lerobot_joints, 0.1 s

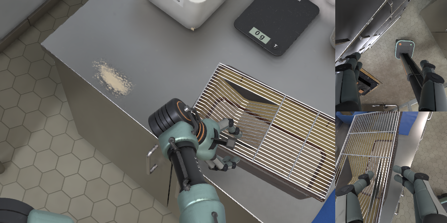R joints -22 62 100 22 -86 -139, 327 -644 165, -6 -62 -78, -92 34 -20, 43, tips 0 -48 146, 12 11 146, -12 13 146. L joints 14 125 138 -55 75 -51, 315 325 494, 0 0 -100, 0 -100 0, 126, tips 0 75 145, 12 -74 147, -12 -74 147. Torso joints 936. Camera -75 -429 1348, 40 -6 -91, -8 -100 3
{"right_j1.pos": -22.0, "right_j2.pos": 62.4, "right_j3.pos": 100.2, "right_j4.pos": 22.3, "right_j5.pos": -85.6, "right_j6.pos": -139.1, "right_grip.pos": 34, "right_thumb_x.pos": 0.0, "right_thumb_y.pos": -48.1, "right_thumb_z.pos": 145.9, "right_index_x.pos": 11.5, "right_index_y.pos": 11.4, "right_index_z.pos": 146.3, "right_middle_x.pos": -11.5, "right_middle_y.pos": 13.5, "right_middle_z.pos": 145.8, "left_j1.pos": 13.5, "left_j2.pos": 125.2, "left_j3.pos": 137.5, "left_j4.pos": -55.2, "left_j5.pos": 75.3, "left_j6.pos": -51.4, "left_grip.pos": 100, "left_thumb_x.pos": 0.0, "left_thumb_y.pos": 75.1, "left_thumb_z.pos": 145.4, "left_index_x.pos": 11.5, "left_index_y.pos": -74.1, "left_index_z.pos": 146.5, "left_middle_x.pos": -11.5, "left_middle_y.pos": -74.1, "left_middle_z.pos": 146.5, "t1.pos": 936.3}

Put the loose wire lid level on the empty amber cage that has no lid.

{"right_j1.pos": -26.7, "right_j2.pos": 68.5, "right_j3.pos": 105.1, "right_j4.pos": 26.8, "right_j5.pos": -86.1, "right_j6.pos": -132.9, "right_grip.pos": 51, "right_thumb_x.pos": 0.0, "right_thumb_y.pos": -41.3, "right_thumb_z.pos": 146.0, "right_index_x.pos": 11.5, "right_index_y.pos": 40.0, "right_index_z.pos": 146.8, "right_middle_x.pos": -11.5, "right_middle_y.pos": 39.9, "right_middle_z.pos": 147.2, "left_j1.pos": 13.6, "left_j2.pos": 125.0, "left_j3.pos": 137.5, "left_j4.pos": -55.3, "left_j5.pos": 75.4, "left_j6.pos": -51.4, "left_grip.pos": 100, "left_thumb_x.pos": 0.0, "left_thumb_y.pos": 75.2, "left_thumb_z.pos": 145.4, "left_index_x.pos": 11.5, "left_index_y.pos": -74.1, "left_index_z.pos": 146.5, "left_middle_x.pos": -11.5, "left_middle_y.pos": -74.1, "left_middle_z.pos": 146.5, "t1.pos": 936.4}
